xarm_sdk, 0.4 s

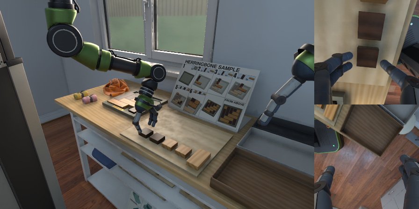R 659 -69 1074, 0 0 -100, 100 0 0, 126, tips 0 -75 146, 12 74 147, -12 74 147. L 286 287 831, 2 2 -100, -61 -79 -3, 55, tips 0 36 145, 12 -36 146, -12 -36 146. Base. Camera 384 -430 1269, -6 91 -42, 100 6 -1
right.set_servo_cartesian([658.7, -69.3, 1074.3, -179.8, 0.1, 90.0])
right.set_gripper_position(850)
right.move_thumb(0.0, -74.9, 145.6)
right.move_index(11.5, 73.6, 146.7)
right.move_middle(-11.5, 73.6, 146.7)
left.set_servo_cartesian([286.4, 286.7, 831.1, -178.4, 0.1, -37.5])
left.set_gripper_position(370)
left.move_thumb(0.0, 36.1, 145.4)
left.move_index(11.5, -35.6, 146.3)
left.move_middle(-11.5, -36.1, 146.4)
base.move(0.0, 0.0, 0.0)

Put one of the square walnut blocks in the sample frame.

right.set_servo_cartesian([658.7, -69.3, 1074.4, -179.8, 0.1, 90.0])
left.set_servo_cartesian([286.3, 286.2, 818.6, -178.4, 0.1, -37.5])
left.set_gripper_position(365)
left.move_index(11.5, -34.6, 146.3)
left.move_middle(-11.5, -35.5, 146.4)
